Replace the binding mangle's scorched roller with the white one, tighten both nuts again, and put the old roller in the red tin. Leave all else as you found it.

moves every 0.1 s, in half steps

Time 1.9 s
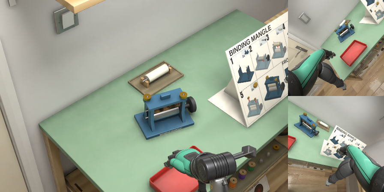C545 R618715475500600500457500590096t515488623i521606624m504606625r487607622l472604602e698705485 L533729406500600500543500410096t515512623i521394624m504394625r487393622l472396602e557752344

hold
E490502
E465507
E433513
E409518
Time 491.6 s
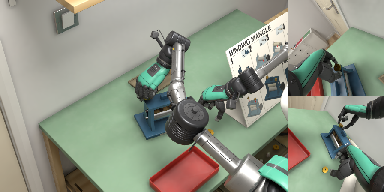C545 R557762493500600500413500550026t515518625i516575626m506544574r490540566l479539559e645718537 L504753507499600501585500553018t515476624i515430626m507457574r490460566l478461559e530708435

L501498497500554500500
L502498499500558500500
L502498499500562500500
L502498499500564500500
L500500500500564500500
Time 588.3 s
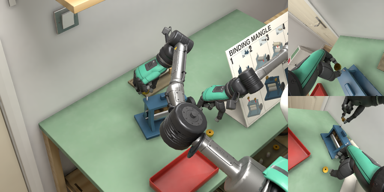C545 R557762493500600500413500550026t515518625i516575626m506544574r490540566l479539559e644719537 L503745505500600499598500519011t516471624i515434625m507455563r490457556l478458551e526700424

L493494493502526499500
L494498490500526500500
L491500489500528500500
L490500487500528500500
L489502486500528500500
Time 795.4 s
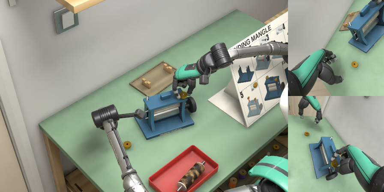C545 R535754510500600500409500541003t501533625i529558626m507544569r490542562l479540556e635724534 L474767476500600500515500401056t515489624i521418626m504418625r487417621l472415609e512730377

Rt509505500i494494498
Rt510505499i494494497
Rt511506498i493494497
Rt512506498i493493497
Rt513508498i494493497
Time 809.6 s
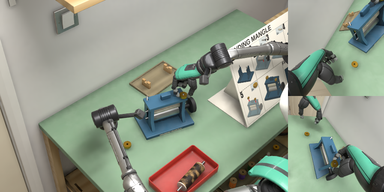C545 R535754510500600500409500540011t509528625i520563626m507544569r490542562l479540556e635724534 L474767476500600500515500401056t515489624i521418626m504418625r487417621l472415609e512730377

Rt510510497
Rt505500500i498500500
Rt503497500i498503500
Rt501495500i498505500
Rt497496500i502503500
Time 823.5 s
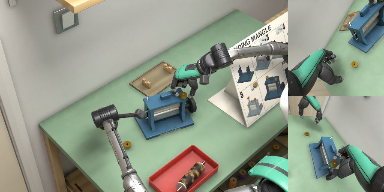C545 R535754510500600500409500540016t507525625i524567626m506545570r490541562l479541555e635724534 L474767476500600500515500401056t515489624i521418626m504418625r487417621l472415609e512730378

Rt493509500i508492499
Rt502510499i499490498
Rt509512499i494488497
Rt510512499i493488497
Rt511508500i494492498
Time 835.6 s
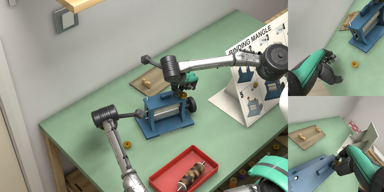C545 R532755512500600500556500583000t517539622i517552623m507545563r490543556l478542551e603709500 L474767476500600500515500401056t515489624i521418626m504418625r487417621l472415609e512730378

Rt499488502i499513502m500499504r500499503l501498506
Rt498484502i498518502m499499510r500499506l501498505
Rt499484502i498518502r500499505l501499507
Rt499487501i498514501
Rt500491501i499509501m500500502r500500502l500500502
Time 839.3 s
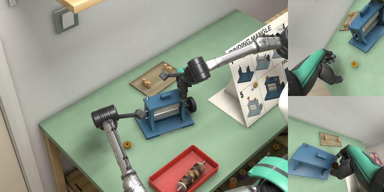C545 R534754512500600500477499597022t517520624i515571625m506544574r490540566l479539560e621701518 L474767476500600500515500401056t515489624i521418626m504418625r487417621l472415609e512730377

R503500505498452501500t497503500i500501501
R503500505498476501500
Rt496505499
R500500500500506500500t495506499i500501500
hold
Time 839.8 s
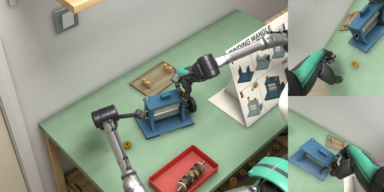C545 R534754512499600500457500590023t517520625i515572626m506544574r490540566l479539560e625701522 L474767476500600500515500401056t515489624i521418626m504418625r487417621l472415609e512730377

Rt495506499
Rt496506499
hold
R500500504500510500500t496507499i500499500
R500500504500524500500
R500500504499536498500i500498499
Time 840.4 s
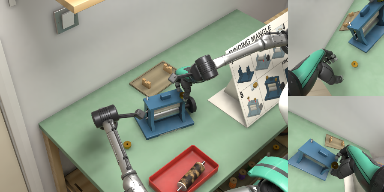C545 R534754511499600500465500594021t514521625i515572626m506544574r490540566l479539560e624701520 L474767476500600500515500401056t515489624i521418626m504418625r487417621l472415609e512730377

R500500504499540498500i500499499
R500498504500542500500t498507498
R500498504500542500500t500507499
R500498504500534500500
Rt503507499
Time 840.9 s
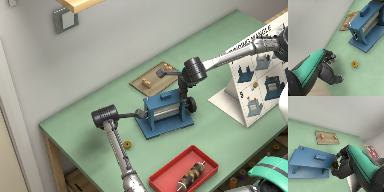C545 R535754512499600500497500600020t510522624i515571625m506544574r490540566l479539560e617701514 L475767476500600500515500401056t515489624i521418626m504418625r487417621l472415609e512730378

Rt504507499i500500501
Rt505507499
Rt506506499
Rt504503500i500495500
R499500503t503502500i500494500
R501500502500504500500t502501500i500493500
Ri500493500
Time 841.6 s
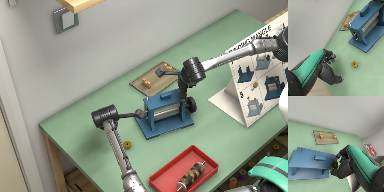C545 R535754512499600500500500600018t514522625i515566626m506544574r490540566l479539560e616701514 L475767476500600500515500401056t515489624i521418626m504418625r487417621l472415609e512730377

Ri500493500
R498500501500500500500i500493500
Ri501493500
R500500500i501495499
Rt501508499i501493497m500500499r500500499l500500499
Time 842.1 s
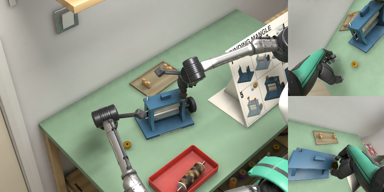C545 R535754512499600500500500600016t514521625i516558627m506544574r490540566l479539560e616701514 L475767476500600500515500401056t515489624i521418626m504418625r487417621l472415609e512730378

R499502498t502513498i502489496m500500497r500500497l500500497
R499502498t502516497i502486495l501500497
R502502499m500500497r500500497
R500504500t502516497i503485495m500500497r500500497l501501497
Rm500500497
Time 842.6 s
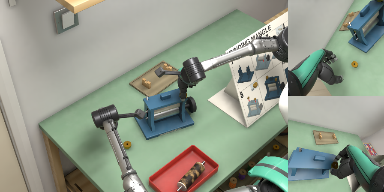C545 R535754512499600500500500600014t514522625i516558626m506544570r490540562l479539556e616701514 L475767476500600500515500401056t515489624i521418626m504418625r487417621l472415609e512730377

Rm500500497r500500497l500500498
Rm500500497r500501497l500500498
R500502500
Rm500500497r500501498l500501498
R500504500
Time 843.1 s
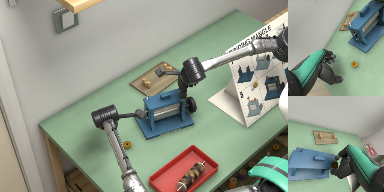C545 R535754512499600500500500600014t514522625i517558626m506544565r490541558l479540552e616701514 L475767476500600500515500401056t515489624i521418626m504418625r487417621l472415609e512730377

Rm500500497r500501498
hold
R500502500m500501498r500501499l500501499
hold
hold
Rr499501499
hold
R500504500
hold
hold
R500502500
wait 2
R500502500500512500500
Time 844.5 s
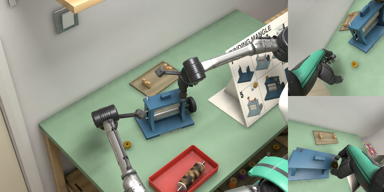C545 R535754512499600500501500600014t514522625i517558626m506545562r490543556l478542551e616701514 L475767476500600500515500401056t515489624i521418626m504418625r487417621l472415609e512730377

R498504501500532500500
R497502499500548500500
R497502499499552498500
R500504500499552498500t507516497
R500504500500550500500
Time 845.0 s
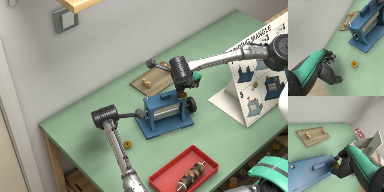C545 R534754512499600500542500591011t515525625i518556626m506545562r490543556l478542551e608705506 L474767476500600500515500401056t515489624i521418626m504418625r487417621l472415609e512730377

R501504497500544500500
R502502496500526500500t502512497
hold
Rt498509497
hold
R502498499500500500500t497505499i500493497
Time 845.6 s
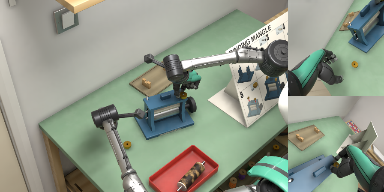C545 R534754512499600501556500583006t519529624i518554625m506545562r490543556l478542551e605707502 L474767476500600500515500401056t515489624i521418626m504418625r487417621l472415609e512730378

Rt500501500i500498499
Rt501500500i500501500
R502498496t500499500i500502500
Rt500498500i500502500
Rt499497500i500502500
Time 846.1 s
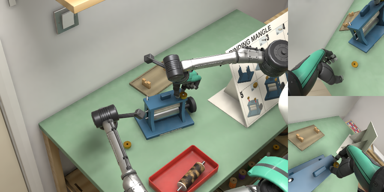C545 R534754512499600501556500583010t519526624i517557625m506545562r490543556l478542551e605707502 L474767476500600500515500401056t515489624i521418626m504418625r487417621l472415609e512730377

Rt498493500i499510500m500500502r500499502l500499501
Rt497491500i498516499m500497504r501497503l500499503
Rt497494500m500499505r500498506l500499503
Rt498499500i499506500m500498508r500499504l501499505
Rt499502501i500500501m500500506r500500503l500500503
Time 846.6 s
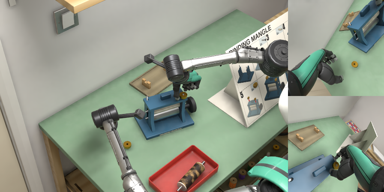C545 R535754512499600501556500583024t516519624i515573625m506543570r490540562l478540556e605707502 L474767476500600500515500401056t515489624i521418626m504418625r487417621l472415609e512730377

Rt499504501m500500506r500500502l500500503
Rt499503500r500500502
Ri499499500r500500502
Rr500500502l500500501
Rr500500502
Rr500500502l501499502
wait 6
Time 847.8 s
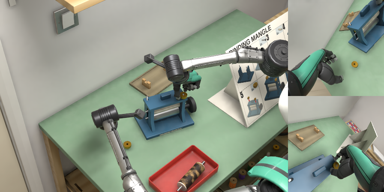C545 R535754512499600501556500583020t515522624i515571626m506543574r490540566l479539560e605707502 L474767476500600500515500401056t515489624i521418626m504418625r487417621l472415609e512730377

R500500500500494500500
R500500500500476500500
R502498499500460500500
R502498499500452500500
R503498501500448500500
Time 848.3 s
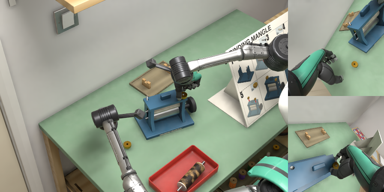C545 R535754512499600500534500594020t515522624i515571626m506543574r490540566l479539560e609704507 L474767476500600500515500401056t515489624i521418626m504418625r487417621l472415609e512730377

R503500501500446500500
R503498501501446502500
R503498501500446500500t498502500
R504500502500446500500
R503500501500444500500
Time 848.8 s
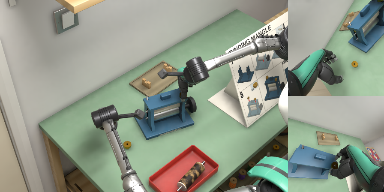C545 R535754512499600500485500599022t516520625i515571626m506543574r490540566l479539560e619701517 L474767476500600500515500401056t515489624i521418626m504418625r487417621l472415609e512730377

R501498502500444500500t498504500
R501498502498446501500
R502500503498446501500t497505499
R503500505500446500500
R500500504501446502500t497506499
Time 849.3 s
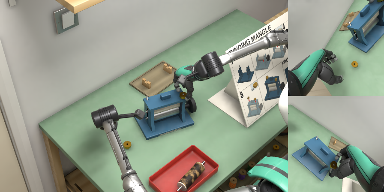C545 R535754512499600500443500582021t514521625i515571626m506543574r490540566l479539560e630702526 L474767476500600500515500401056t515489624i521418626m504418625r487417621l472415609e512730377

R498500501498448501500t499505499
R497500502498466501500
R498500504500486500500t500505499
hold
hold
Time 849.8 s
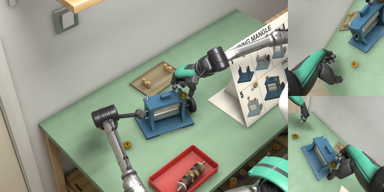C545 R535754512499600500421499561021t515522625i515571626m506543574r490540566l479539560e635705529 L475767476500600500515500401056t515489624i521418626m504418625r487417621l472415609e512730377

hold
R500500504t499506499
hold
Rt499506499
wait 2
Rt500502500i500494500
R499498503t500501500
Ri500494500
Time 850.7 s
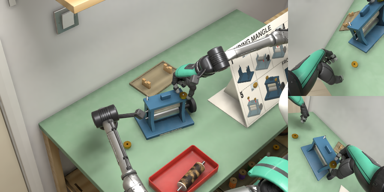C545 R535754512499600500421499561019t515521625i515566626m506543574r490540566l479539560e635705529 L474767476500600500515500401056t515489624i521418626m504418625r487417621l472415609e512730377

Ri501494500
R500500500i501494500
Ri501494500
Ri501494500
Ri501494500
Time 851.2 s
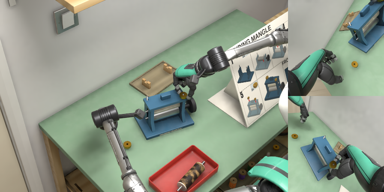C545 R535754512499600500421499561015t515521625i516559626m506543574r490540566l479539560e635705529 L474767476500600500515500401056t515489624i521418626m504418625r487417621l472415609e512730378

R500502500t500506499i500496498
Rt500511498i501492496m500500498r500500498l500500498
R500504500t501516497i502487495m500500497r500500497
Rm500500497r500500497l501500497
Rm500500497r500500497
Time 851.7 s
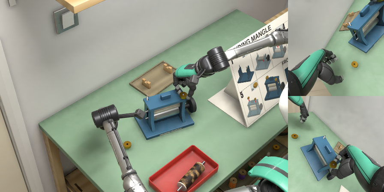C545 R535754512499600500421499562014t516522625i516558626m506543571r490540563l479539557e635705529 L475767476500600500515500401056t515489624i521418626m504418625r487417621l472415609e512730377

R500504500m500500497r500500497l501501497
Rm500500497r500500497
hold
Rm500500497r500501497l500500498
hold
R500502500
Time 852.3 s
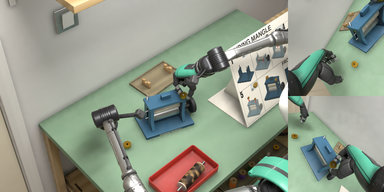C545 R535754512499600500421499562014t516522625i516557626m507544566r490541558l479540553e635705529 L475767476500600500515500401056t515489624i521418626m504418625r487417621l472415609e512730377

Rm500500497r500501498l500501498
hold
R500504500
Rm500501498r499501499l500501499
hold
hold
R500502500
hold
R500504500
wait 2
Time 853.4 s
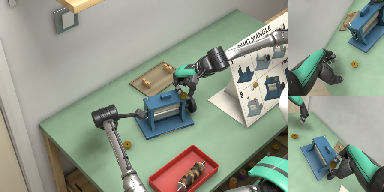C545 R535754512499600500421499562014t516522625i516557626m507545562r490542556l478542551e635705529 L475767476500600500515500401056t515489624i521418626m504418625r487417621l472415609e512730377

hold
hold
R500502500500512500500
R500504500500538500500
R500504500500560500500
R500502500500570500500
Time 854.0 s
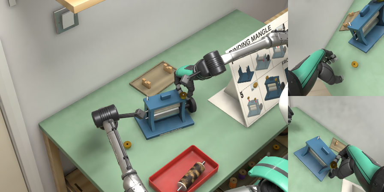C545 R535754512498600500443499582014t511522624i517557626m507545562r490542556l478542551e631703526 L475767476500600500515500401056t515489624i521418626m504418625r487417621l472415609e512730377

R500502500499570498500t506515497r500501499
R500504500499570498500
R500504500500570500500t512515497
R499504498502570499500
R497502499499570498500t516516497
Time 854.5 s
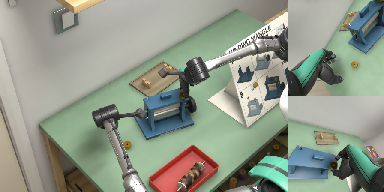C545 R536754512498600500501500600012t505523623i517556625m507545562r490543556l478542551e618702516 L475766476500600500515500401056t515489624i521418626m504418625r487417621l472415609e512730378

R497502499499562498500
R499504498500542500500
R497504499500528500500
R497504499500522500500
R497500499500496500500
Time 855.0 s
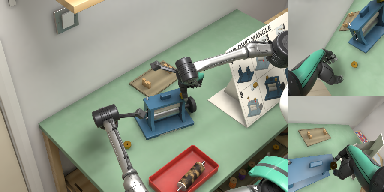C545 R537754512499600501530500595011t504524623i517556625m507545562r490543556l478542551e611704510 L475766476500600500515500401056t515489624i521418626m504418625r487417621l472415609e512730378

hold
R496500500
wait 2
R497500499500500500500t512510499i500493497
Rt504503500i500497499
Rt500499500i500501500
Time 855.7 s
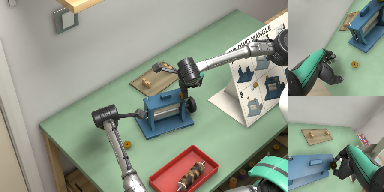C545 R537754512499600501523499597012t505524623i516556625m507545562r490543556l478542551e613704512 L475766476500600500515500401056t515489624i521418626m504418625r487417621l472415609e512730377

Rt500499500
Rt501498500i500502500
Rt502497500i500502500
Rt504495500i500508500m500500502r500499501l500499501
Rt508494501i499515500m500497504r500499502
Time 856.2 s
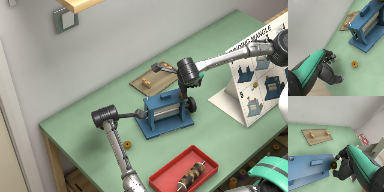C545 R536754512499600501524499597018t505520623i517560625m507545563r490542556l478542551e612704511 L474767476500600500515500401056t515489624i521418626m504418625r487417621l472415609e512730377

Rt508497501i499516500m500500505r500500505l501498505
Rt506501501i498512500m500500506r500499504l500499503
Rt503504501i499501500m500500506r500499507l501499506
Rt502505500i500496500m500500506
Rt501504500i500496500r500499504l501499504
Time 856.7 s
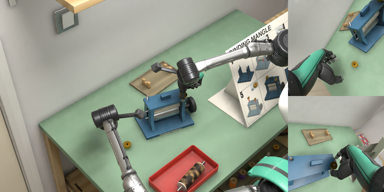C545 R536754512499600501524500597024t514519625i515573625m507543572r490541564l479540558e612704511 L474767476500600500515500401056t515489624i521418626m504418625r487417621l472415609e512730377

Rt501504500i500498500r500500502
Rt502504500r500500501
Rt502505500
hold
R501500502t502505499
Rt502506499
hold
hold
Rt501506499
hold
Rt502507499
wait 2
R500500504500490500500
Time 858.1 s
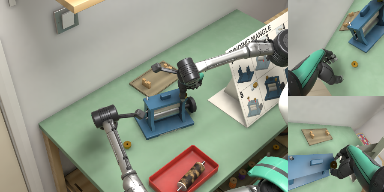C545 R536754512499600501523500597021t515521625i515571625m507544574r490540566l479539560e613704511 L474767476500600500515500401056t515489624i521418626m504418625r487417621l472415609e512730377

R499500503500472500500t502508499
R498498501500458500500
R498498501500452500500
R499498503501452502500
R498498504501452502500t498506498
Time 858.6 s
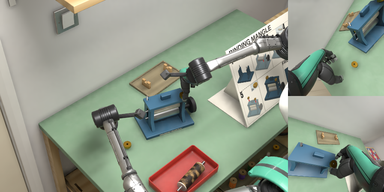C545 R537754512499600500486499599021t519523625i514573625m507544574r490540566l479539560e619702517 L475766476500600500515500401056t515489624i521418626m504418625r487417621l472415609e512730378

R497500499500516500500t496507498i501497500
R494500499i502497500
Rt499507499
hold
hold
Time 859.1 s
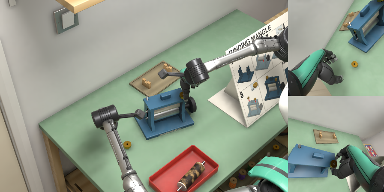C545 R537754511500600500497500600019t512524624i515572626m507544574r490540566l479539560e618702516 L475766476500600500515500401056t515489624i521418626m504418625r487417621l472415609e512730377

R497498502500516500500t503504500
R496500500500532500500
R496500500500540500500t504505500i500499500
R498500504500540500500
R499500503500540500500t503504499i499500500
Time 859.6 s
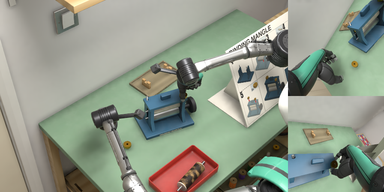C545 R536754511500600500525500597018t514524625i516570626m507544574r490540566l479539560e612704511 L474767476500600500515500401056t515489624i521418626m504418625r487417621l472415609e512730377

R501500502500538500500t503504499
R499500503501526502500t504504499
Rt504503499
hold
Rt504504500
Rt502502500i500497500
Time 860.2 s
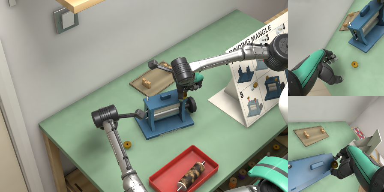C545 R536755511499600500539500592020t516522624i515570626m507544574r490540566l479539560e609706508 L474767476500600500515500401056t515489624i521418626m504418625r487417621l472415609e512730377

R501498502t500501500i500494500
Rt499500500
Ri500494500
R500500500i500494500
Ri501494500
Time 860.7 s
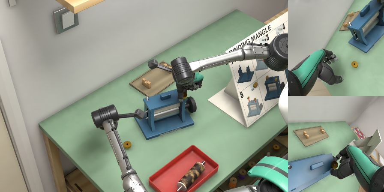C545 R536754511499600500539500592017t515521625i515562626m507544574r490540566l479539560e609706508 L474767476500600500515500401056t515489624i521418626m504418625r487417621l472415609e512730378

Ri501494500
Rt500505499i501496498
Rt500510498i501491497m500500498r500500498l500500498
R501502497t501515497i502487495m500500497r500500497l500500497
R502502499t501513497i502488496
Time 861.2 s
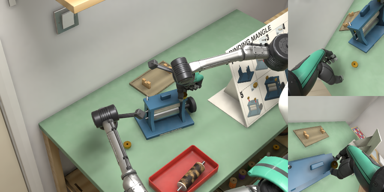C545 R536755511499600500539500592015t516523624i515561626m507544572r490540563l479539557e609706508 L474767476500600500515500401056t515489624i521418626m504418625r487417621l472415609e512730378

R500504500t500508499i501492498m500500497r500500497l501500497
Rt500509498i502491497m500500497r500500497
R500502500t500510498i502490497m500500497l501501498
Rt500512498i502488496m500500497r500500497l500500498
Rt500513498i502487496m500500497l500500498
Rt500514497m500500497r500501497l500500498
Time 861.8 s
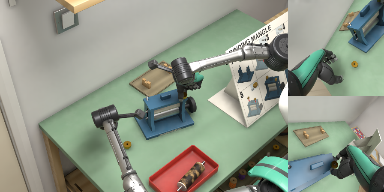C545 R536755511499600500540500592015t516522624i515561626m507544566r490540559l479539553e609706508 L475767476500600500515500401056t515489624i521418626m504418625r487417621l472415609e512730377

Rm500500497
R500504500m500500497r500501498l500501499
Rm500501498r500501499
R500502500
Rr499501499l500501499
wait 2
R500504500
hold
R500502500
